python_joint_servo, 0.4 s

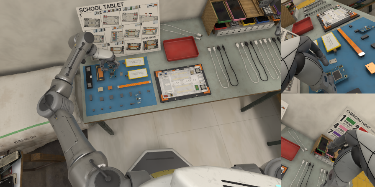R joints 82 81 -42 96 -95 92 -146, 592 -324 465, 0 0 -100, 100 0 0, 104, tips 9 -10 133, 25 112 135, 7 113 135, -11 113 131. L joints 54 47 -45 65 109 -83 -60, 667 281 39, -24 -7 -97, -11 99 -5, 14, tips 16 -30 122, 17 -73 124, 6 -47 80, -11 -44 72. Torso joints 732. Base. Camera 159 132 956, 36 -1 -93, -6 -100 -1
right.servo_j([1.438, 1.415, -0.725, 1.676, -1.664, 1.601, -2.541])
right.gripper.move(0.104)
right.move_thumb(0.009, -0.010, 0.133)
right.move_index(0.025, 0.112, 0.135)
right.move_middle(0.007, 0.113, 0.135)
right.move_ring(-0.011, 0.113, 0.131)
left.servo_j([0.940, 0.818, -0.778, 1.138, 1.895, -1.451, -1.044])
left.gripper.move(0.014)
left.move_thumb(0.016, -0.030, 0.122)
left.move_index(0.017, -0.073, 0.124)
left.move_middle(0.006, -0.047, 0.080)
left.move_ring(-0.011, -0.044, 0.072)
torso.move(0.732)
base.move(0.000, 0.000, 0.000)

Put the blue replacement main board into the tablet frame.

left.servo_j([0.897, 0.814, -0.777, 1.163, 1.874, -1.402, -1.040])
left.move_thumb(0.016, -0.029, 0.122)
left.move_ring(-0.011, -0.044, 0.071)
